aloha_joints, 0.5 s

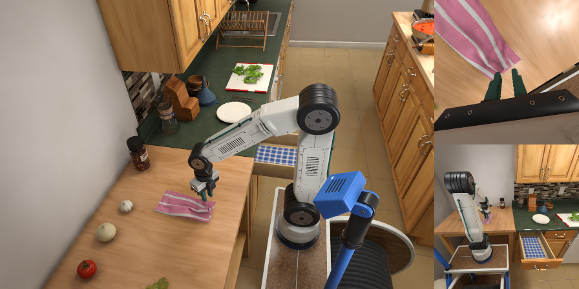R joints -2 -5 133 1 52 31, 604 -12 997, 0 1 -100, -50 -87 -1, 22. Camera 305 666 1924, 24 -71 -66, -96 -26 -8
[-0.039, -0.084, 2.317, 0.018, 0.911, 0.549, 0.20]

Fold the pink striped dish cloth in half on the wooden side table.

[-0.003, -0.064, 2.386, 0.022, 0.813, 0.378, 0.20]
